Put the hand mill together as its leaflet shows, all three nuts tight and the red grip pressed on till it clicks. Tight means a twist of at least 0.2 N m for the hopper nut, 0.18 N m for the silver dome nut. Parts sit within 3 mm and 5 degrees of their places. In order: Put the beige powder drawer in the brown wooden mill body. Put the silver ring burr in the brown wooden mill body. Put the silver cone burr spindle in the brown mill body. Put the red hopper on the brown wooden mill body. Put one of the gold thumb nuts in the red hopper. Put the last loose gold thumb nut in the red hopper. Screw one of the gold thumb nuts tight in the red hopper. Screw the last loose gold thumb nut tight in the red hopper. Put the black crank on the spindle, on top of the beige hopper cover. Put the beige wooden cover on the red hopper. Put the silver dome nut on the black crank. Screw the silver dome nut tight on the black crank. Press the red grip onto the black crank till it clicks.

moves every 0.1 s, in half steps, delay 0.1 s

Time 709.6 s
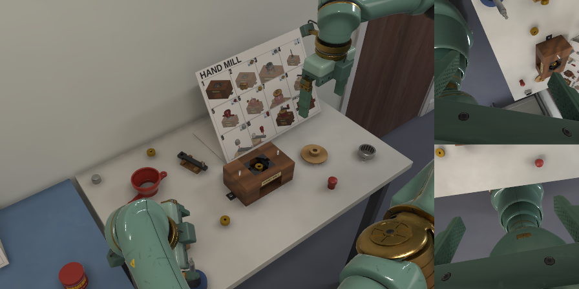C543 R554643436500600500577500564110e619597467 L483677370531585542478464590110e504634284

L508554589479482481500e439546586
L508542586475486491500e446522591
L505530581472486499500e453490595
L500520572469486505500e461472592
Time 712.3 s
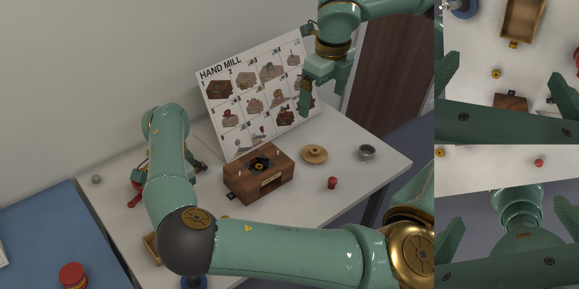C543 R554643436500600500577500564110e619597466 L473683403500600500444500583110e488619331

R499502487490508504500e508500506
R498502483483512505500e510500507
R495500477477516505500e512504510
R494498473473520506500e514504512
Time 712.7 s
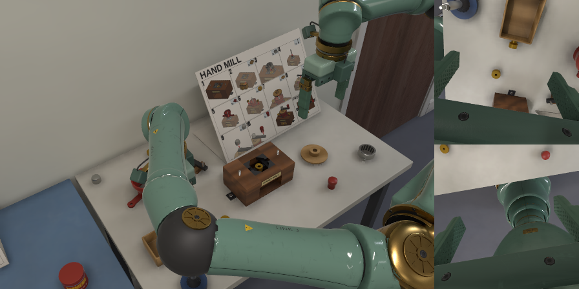C543 R554644433498600492580506559110e620598468 L473683402500600500444500583110e488619331

R494496467467524506500e517506515
R494490462463528505500e518508516
R490484457457534505500e519510517
R484474454450540503500e525512520
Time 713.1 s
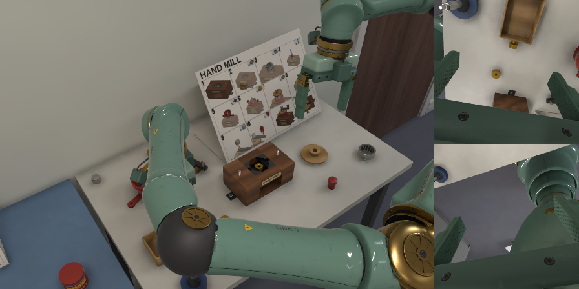C543 R552643427491595472588521542110e623599470 L473683402500600500444500583110e488619331

R481464454442546500500e529512522
R478452457436552497500e532512522
R474440464429558493500e536514523
R468428475422562488500e536516523
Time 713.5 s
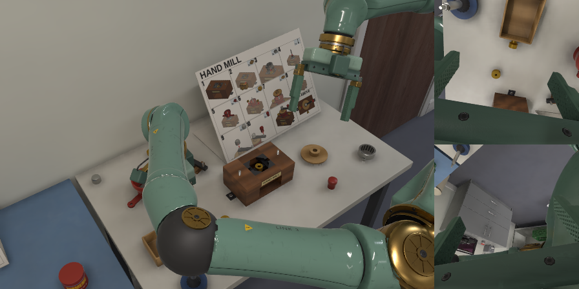C543 R548636418476578443595530501110e629600474 L473683403500600500444500583110e488619331

R462420492416566481500e539518524
R457412513409568477500e541518522
R452410537402570472500e539518521
R452416565396572466500e542520521
